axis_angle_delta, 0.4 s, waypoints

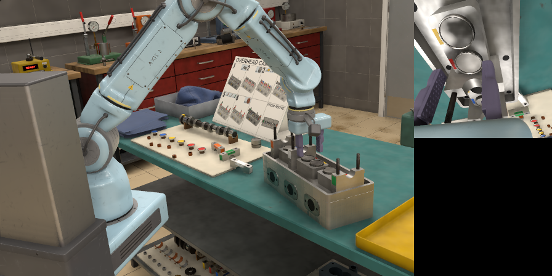R 358 -423 128, 0 0 -100, -68 73 0, 47. Base. Camera -688 -627 535, 87 39 -32, 38 -92 -9

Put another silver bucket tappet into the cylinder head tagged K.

position: 0.6 0.4 6.9; rotation: -0.74 0.30 -0.60 0.1
base: 0.0 0.0 0.0
